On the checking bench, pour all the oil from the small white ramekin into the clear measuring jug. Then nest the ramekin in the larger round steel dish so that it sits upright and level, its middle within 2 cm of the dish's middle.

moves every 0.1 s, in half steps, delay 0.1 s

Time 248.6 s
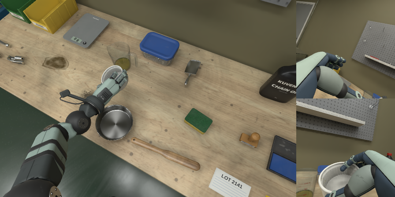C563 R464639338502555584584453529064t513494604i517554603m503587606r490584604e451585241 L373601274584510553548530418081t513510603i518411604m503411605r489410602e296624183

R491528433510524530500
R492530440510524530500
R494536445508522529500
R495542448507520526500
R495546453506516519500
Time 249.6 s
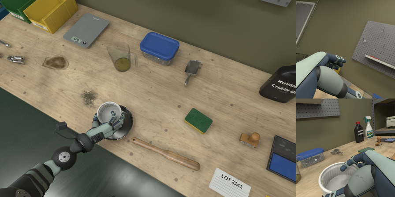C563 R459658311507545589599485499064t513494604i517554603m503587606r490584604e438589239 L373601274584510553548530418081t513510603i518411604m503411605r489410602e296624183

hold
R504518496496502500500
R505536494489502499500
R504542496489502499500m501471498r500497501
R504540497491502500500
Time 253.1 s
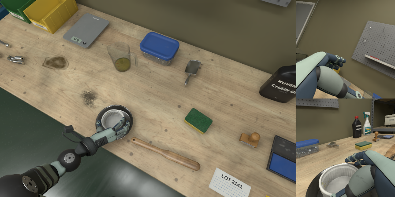C563 R460669310509552585599485499081t513484601i517588604m504601598r490601596e435594244 L373601274584510553548530418081t513510603i518411604m503411605r489410602e296624183

R502454492497500501500t500497498i500504498m500503498r500503497
R501444489496500500500t499494495i500508494m500504496r500506495
R499438484496500500500t500492495i500509494
R499434479494500499500t500496497i500506496
R500440478493502501500t500496496i500505496
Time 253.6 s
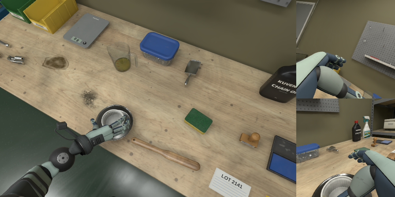C563 R460656308509555583599485499081t513474594i517601597m504609592r490610589e442585234 L373601274584510553548530418081t513510603i518411604m503411605r489410602e296624183

R500452478t500496496i500506495
R503462481i500506495
R505474485
R504488491
Rt500499499i500501499
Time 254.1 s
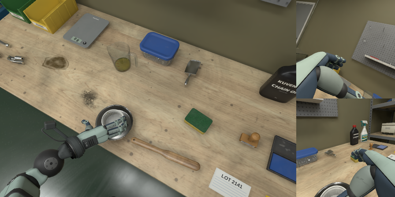C563 R460645303509558581599485499081t513470590i517609591m504610591r490611588e448579223 L373601274584510553548530418081t513510603i518411604m503411605r489410602e296624183

R503498499500500500500
hold
hold
R503500499
hold
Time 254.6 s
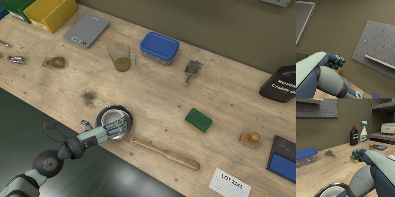C563 R460644302509558581599485499081t513469589i518610590m504610591r490611588e448579222 L373601274584510553548530418081t513510603i518411604m503411605r489410602e296624183

hold
hold
hold
hold
hold
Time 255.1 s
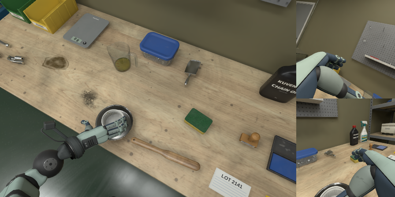C563 R460644302509558581599485499081t513469589i518610590m504610591r490611588e448579222 L373601274584510553548530418081t513510603i518411604m503411605r489410602e296624183

hold
hold
hold
hold
hold
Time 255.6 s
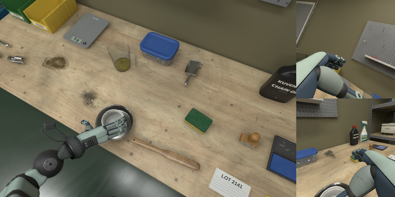C563 R460644302509558581599485499081t513469589i518610590m504610591r490611588e448579222 L373601274584510553548530418081t513510603i518411604m503411605r489410602e296624183

hold
hold
hold
hold
hold
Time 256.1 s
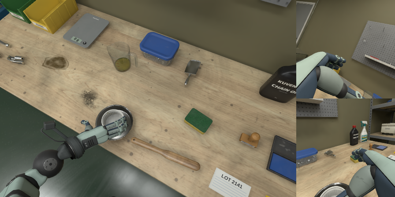C563 R460644302509558581599485499081t513469589i518610589m504610591r490611588e448579222 L373601274584510553548530418081t513510603i518411604m503411605r489410602e296624183

done
